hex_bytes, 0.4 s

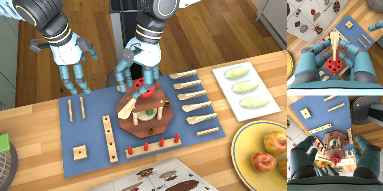R -165 495 366, 18 98 -1, 7 0 100, 99, tips 19 -58 131, 19 58 131, -19 58 131, -19 -58 131. L -29 484 309, -26 86 -44, -86 0 51, 20, tips 19 18 131, 19 -18 131, -19 -18 131, -19 18 131. Base. Camera 738, 0 86 51, 100 0 0

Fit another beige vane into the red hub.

8008008008008008001D68008008008008008008008008008008008007DA7BE7E27ED7E2838D30800800800800800800800800800800800800800800800
